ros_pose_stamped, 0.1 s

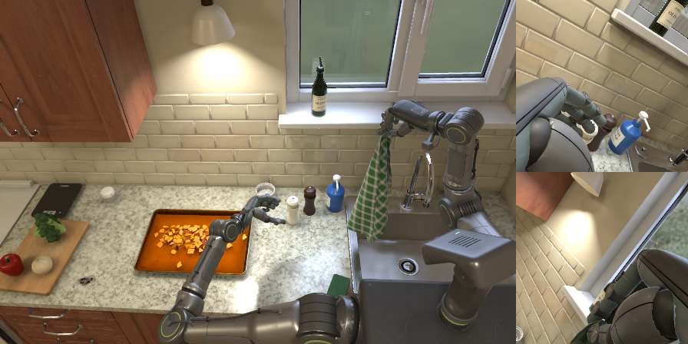R 642 66 1504, 38 37 -85, 60 59 53, 0, tips 17 45 149, 26 61 150, 4 58 150, -15 58 144, -33 60 130. L 606 396 1172, 23 -87 -44, -97 -26 0, 80, tips 18 -7 148, 25 -104 149, 5 -105 149, -15 -105 145, -32 -106 130. Camera -384 311 2292, 73 11 -68, 9 -99 -7
right_pose: {position: {x: 0.6420, y: 0.0660, z: 1.5044}, orientation: {x: 0.371, y: 0.887, z: 0.255, w: 0.107}}
right_gripper: {position: 0.0000}
right_thumb: {thumb_x: 0.0169, thumb_y: 0.0451, thumb_z: 0.1490}
right_index: {index_x: 0.0255, index_y: 0.0608, index_z: 0.1498}
right_middle: {middle_x: 0.0044, middle_y: 0.0583, middle_z: 0.1495}
right_ring: {ring_x: -0.0150, ring_y: 0.0576, ring_z: 0.1442}
right_little: {little_x: -0.0329, little_y: 0.0602, little_z: 0.1304}
left_pose: {position: {x: 0.6059, y: 0.3962, z: 1.1717}, orientation: {x: 0.673, y: -0.518, z: 0.418, w: 0.323}}
left_gripper: {position: 0.0798}
left_thumb: {thumb_x: 0.0179, thumb_y: -0.0067, thumb_z: 0.1483}
left_index: {index_x: 0.0249, index_y: -0.1042, index_z: 0.1494}
left_middle: {middle_x: 0.0045, middle_y: -0.1046, middle_z: 0.1494}
left_ring: {ring_x: -0.0150, ring_y: -0.1053, ring_z: 0.1445}
left_little: {little_x: -0.0325, little_y: -0.1061, little_z: 0.1300}

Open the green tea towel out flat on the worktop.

right_pose: {position: {x: 0.6420, y: 0.0660, z: 1.5045}, orientation: {x: 0.371, y: 0.887, z: 0.255, w: 0.107}}
right_thumb: {thumb_x: 0.0184, thumb_y: 0.0579, thumb_z: 0.1453}
right_index: {index_x: 0.0243, index_y: 0.0517, index_z: 0.1468}
right_middle: {middle_x: 0.0048, middle_y: 0.0554, middle_z: 0.1479}
right_ring: {ring_x: -0.0150, ring_y: 0.0575, ring_z: 0.1443}
right_little: {little_x: -0.0327, little_y: 0.0606, little_z: 0.1304}
left_pose: {position: {x: 0.6058, y: 0.3961, z: 1.1718}, orientation: {x: 0.673, y: -0.517, z: 0.418, w: 0.323}}
left_gripper: {position: 0.0795}
left_thumb: {thumb_x: 0.0179, thumb_y: -0.0068, thumb_z: 0.1483}
left_index: {index_x: 0.0249, index_y: -0.1039, index_z: 0.1494}
left_middle: {middle_x: 0.0046, middle_y: -0.1042, middle_z: 0.1494}
left_ring: {ring_x: -0.0150, ring_y: -0.1062, ring_z: 0.1445}
left_little: {little_x: -0.0327, little_y: -0.1072, little_z: 0.1299}
